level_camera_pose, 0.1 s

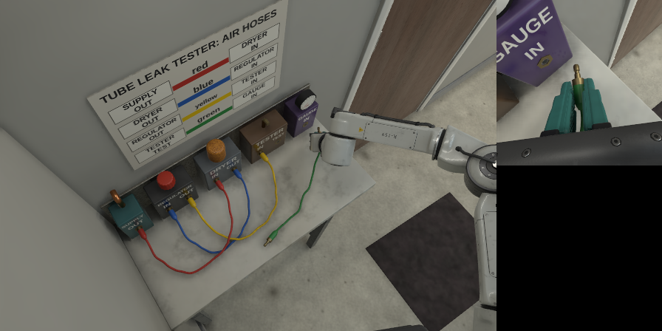R 219 981 589, -2 76 64, 100 -1 3, 14. Camera 1041, -1 90 45, 100 1 0
R555745397498576564600499503014

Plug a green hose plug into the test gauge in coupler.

R554745398488576563598500519000
